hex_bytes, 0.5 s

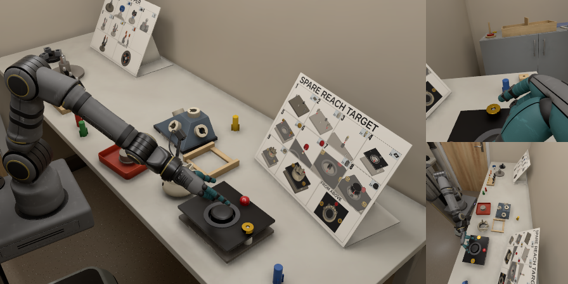R 5 743 844, 74 61 28, 37 -2 -93, 55, tips 13 -7 104, 12 86 105, 6 36 58. Base. Camera 870, -1 58 82, 100 1 0

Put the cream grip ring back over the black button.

7D46557599E782669A4357FF7FA80C80080080080080581E800800800
